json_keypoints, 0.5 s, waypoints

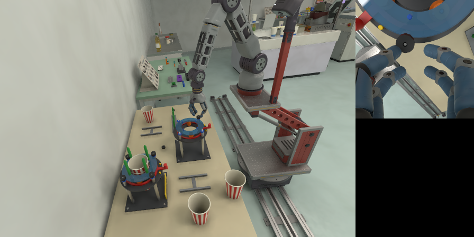R 616 163 213, 0 0 -100, 85 -53 0, 31, tips 17 -26 148, 18 21 146, -18 22 147, -18 -22 147. Base. Camera 739 1103 830, 1 -83 -56, -99 6 -11
{"arm": {"points": [616.2, 162.9, 333.2, 594.7, 176.9, 213.3, 637.7, 149.8, 213.2], "thumb": [17.5, -26.1, 147.8], "index": [18.4, 20.7, 146.4], "middle": [-18.4, 22.1, 146.6], "ring": [-18.4, -21.9, 146.6]}, "base": [0.0, 0.0, 0.000]}

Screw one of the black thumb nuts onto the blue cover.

{"arm": {"points": [601.0, 194.2, 333.7, 582.5, 207.3, 213.6, 621.6, 182.6, 213.8], "thumb": [18.4, -21.3, 146.0], "index": [18.4, 21.4, 146.7], "middle": [-18.4, 22.1, 147.0], "ring": [-18.4, -22.2, 147.0]}, "base": [0.1, 0.1, 0.000]}
